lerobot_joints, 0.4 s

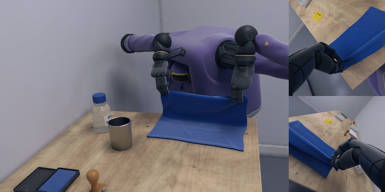R joints 109 -15 -82 83 -114 71 -116, 421 238 123, -3 12 -99, 75 66 6, 0, tips 17 31 106, 26 46 107, 7 46 107. L joints -55 69 101 137 98 -114 64, 260 452 121, -32 -26 -91, -71 -57 41, 0, tips 15 -31 106, 26 -46 107, 7 -46 107. Torso joints 253. Camera 938 1148 478, -40 -85 -33, -89 45 -8
{"right_j1.pos": 109.4, "right_j2.pos": -14.7, "right_j3.pos": -82.0, "right_j4.pos": 83.3, "right_j5.pos": -113.9, "right_j6.pos": 71.1, "right_j7.pos": -116.3, "right_grip.pos": 0, "right_thumb_x.pos": 17.5, "right_thumb_y.pos": 30.9, "right_thumb_z.pos": 106.4, "right_index_x.pos": 26.3, "right_index_y.pos": 45.6, "right_index_z.pos": 107.1, "right_middle_x.pos": 7.2, "right_middle_y.pos": 45.6, "right_middle_z.pos": 107.2, "left_j1.pos": -55.2, "left_j2.pos": 69.2, "left_j3.pos": 101.2, "left_j4.pos": 137.4, "left_j5.pos": 97.7, "left_j6.pos": -114.1, "left_j7.pos": 64.0, "left_grip.pos": 0, "left_thumb_x.pos": 15.3, "left_thumb_y.pos": -31.0, "left_thumb_z.pos": 106.3, "left_index_x.pos": 26.3, "left_index_y.pos": -45.7, "left_index_z.pos": 107.0, "left_middle_x.pos": 7.2, "left_middle_y.pos": -45.8, "left_middle_z.pos": 107.0, "t1.pos": 253.1}

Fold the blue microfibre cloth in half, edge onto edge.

{"right_j1.pos": 108.5, "right_j2.pos": -15.6, "right_j3.pos": -90.2, "right_j4.pos": 73.8, "right_j5.pos": -109.0, "right_j6.pos": 51.2, "right_j7.pos": -124.3, "right_grip.pos": 0, "right_thumb_x.pos": 20.9, "right_thumb_y.pos": 64.1, "right_thumb_z.pos": 89.5, "right_index_x.pos": 26.3, "right_index_y.pos": 24.6, "right_index_z.pos": 94.1, "right_middle_x.pos": 7.2, "right_middle_y.pos": 32.6, "right_middle_z.pos": 100.2, "left_j1.pos": -54.1, "left_j2.pos": 74.7, "left_j3.pos": 88.8, "left_j4.pos": 131.6, "left_j5.pos": 83.4, "left_j6.pos": -115.2, "left_j7.pos": 74.2, "left_grip.pos": 0, "left_thumb_x.pos": 20.6, "left_thumb_y.pos": -64.3, "left_thumb_z.pos": 89.2, "left_index_x.pos": 26.3, "left_index_y.pos": -24.0, "left_index_z.pos": 93.4, "left_middle_x.pos": 7.2, "left_middle_y.pos": -33.1, "left_middle_z.pos": 100.4, "t1.pos": 252.1}
